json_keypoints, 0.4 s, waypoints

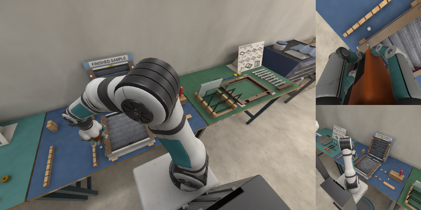R 410 357 213, 4 3 -100, 0 -100 -3, 39, tips 0 -27 146, 29 -16 147, 19 21 144, -8 27 143, -19 3 142. Base. Camera 12 158 845, 59 -26 -76, -40 -92 0
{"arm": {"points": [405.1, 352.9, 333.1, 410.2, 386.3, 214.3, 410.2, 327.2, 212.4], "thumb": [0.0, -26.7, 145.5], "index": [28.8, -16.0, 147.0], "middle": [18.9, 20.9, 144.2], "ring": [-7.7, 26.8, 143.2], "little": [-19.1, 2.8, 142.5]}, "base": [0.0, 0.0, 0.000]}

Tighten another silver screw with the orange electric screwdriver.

{"arm": {"points": [401.0, 353.5, 331.5, 405.6, 379.4, 212.4, 405.5, 335.3, 211.0], "thumb": [0.0, -2.2, 132.3], "index": [-9.1, -1.3, 123.0], "middle": [3.1, -2.6, 127.3], "ring": [3.7, 0.3, 126.7], "little": [7.6, 4.2, 124.6]}, "base": [0.1, 0.2, 0.000]}
